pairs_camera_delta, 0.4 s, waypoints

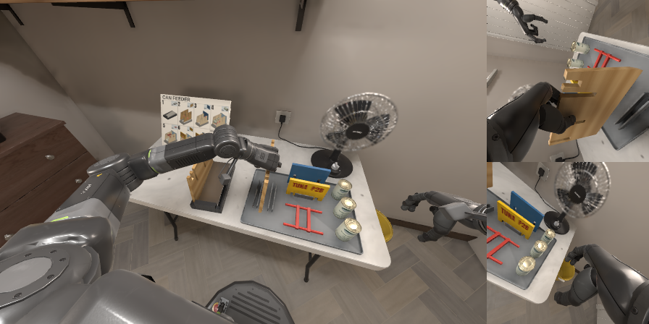R 448 154 420, 2 70 71, 28 -69 67, 68, tips 15 6 124, 24 88 126, 7 89 125, -10 40 66, -21 39 60. L 93 16 599, 24 16 96, -93 -26 28, 7, tips 15 -35 124, 21 -58 127, 4 -57 127, -10 -40 66, -21 -39 59. Base. Head 20 43. Camera 647, -2 -70 -71

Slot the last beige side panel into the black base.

R: position x=-2 y=+0 z=-1 rotation rx=+0.0 ry=+0.1 rz=+0.0 grip=-1 thumb thumb_x=+0 thumb_y=+0 thumb_z=+0 index index_x=+0 index_y=+1 index_z=+0 middle middle_x=+0 middle_y=+0 middle_z=+0 ring ring_x=+0 ring_y=+0 ring_z=+0 little little_x=+1 little_y=+0 little_z=+0 | L: position x=-158 y=-24 z=+37 rotation rx=-1.0 ry=-3.1 rz=-2.9 grip=-7 thumb thumb_x=-1 thumb_y=-15 thumb_z=-5 index index_x=+0 index_y=+6 index_z=-2 middle middle_x=+0 middle_y=+7 middle_z=-3 ring ring_x=+0 ring_y=+0 ring_z=+0 little little_x=+0 little_y=+0 little_z=+0
